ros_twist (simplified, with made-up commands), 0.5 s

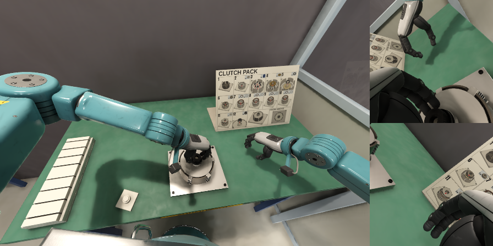R 445 -246 67, 10 6 -99, 85 52 12, 40, tips 15 19 124, 23 74 125, 7 74 125. L 373 -12 100, -1 1 -100, -49 87 2, 38, tips 15 -20 124, 24 -73 125, 6 -73 125. Base. Camera 135 8 547, 67 7 -74, 10 -100 0

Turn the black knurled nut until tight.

right_twist: {linear: {x: 0.000, y: 0.000, z: 0.000}, angular: {x: 0.00, y: 0.00, z: 0.00}}
right_gripper: {position: 0.040}
right_thumb: {thumb_x: 0.000, thumb_y: 0.000, thumb_z: 0.000}
right_index: {index_x: 0.000, index_y: 0.000, index_z: 0.000}
right_middle: {middle_x: 0.000, middle_y: 0.000, middle_z: 0.000}
left_twist: {linear: {x: 0.005, y: 0.001, z: 0.001}, angular: {x: -0.01, y: -0.02, z: 1.91}}
left_gripper: {position: 0.038}
left_thumb: {thumb_x: 0.000, thumb_y: 0.000, thumb_z: 0.000}
left_index: {index_x: 0.000, index_y: 0.000, index_z: 0.000}
left_middle: {middle_x: 0.000, middle_y: 0.000, middle_z: 0.000}
cmd_vel: {linear: {x: 0.000, y: 0.000}, angular: {z: 0.000}}
